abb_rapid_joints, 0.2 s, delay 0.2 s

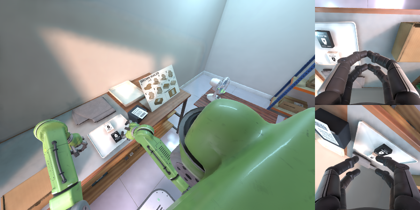R joints 1 -54 65 99 22 -70 -106, 505 -194 134, 77 3 -64, -37 83 -41, 39, tips 18 -27 147, 18 27 147, -18 27 146, -18 -27 147. L joints -17 5 56 60 48 -138 -23, 582 64 151, 24 -1 -97, 0 100 0, 0, tips 18 4 146, 18 -6 146, -18 -4 146, -18 6 146. Torso joints 698. Base. Head -45 45. Camera 90 -58 747, 50 -50 -71, -71 -71 0
T_ROB_R: MoveAbsJ [0.5,-53.6,64.5,98.9,21.6,-70.3,-105.7], vmax, fine, tool0;
T_ROB_R: g_MoveTo 38.5;
T_ROB_R: Set_thumb [18.4,-27.3,146.8];
T_ROB_R: Set_index [18.4,27.2,146.6];
T_ROB_R: Set_middle [-18.4,26.6,146.3];
T_ROB_R: Set_ring [-18.4,-27.0,146.5];
T_ROB_L: MoveAbsJ [-16.6,5.0,56.2,60.3,48.3,-137.6,-23.0], vmax, fine, tool0;
T_ROB_L: g_MoveTo 0.0;
T_ROB_L: Set_thumb [18.4,3.8,145.9];
T_ROB_L: Set_index [18.4,-5.7,146.4];
T_ROB_L: Set_middle [-18.4,-3.9,145.8];
T_ROB_L: Set_ring [-18.4,5.8,145.7];
Set_torso [698.0];
Set_base [0.0,0.0,0.0];
Set_head [-45.1,44.9];

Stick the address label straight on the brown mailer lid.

T_ROB_R: MoveAbsJ [3.7,-53.9,63.9,99.1,24.5,-68.3,-105.0], vmax, fine, tool0;
T_ROB_R: g_MoveTo 36.6;
T_ROB_R: Set_thumb [18.4,-26.4,146.8];
T_ROB_R: Set_index [18.4,26.2,146.6];
T_ROB_R: Set_middle [-18.4,26.5,146.3];
T_ROB_R: Set_ring [-18.4,-26.8,146.5];
T_ROB_L: Set_thumb [18.4,-17.1,133.0];
T_ROB_L: Set_index [18.4,25.2,126.4];
T_ROB_L: Set_middle [-18.4,26.0,125.9];
T_ROB_L: Set_ring [-18.4,-24.1,126.8];
Set_base [0.1,0.1,0.0];
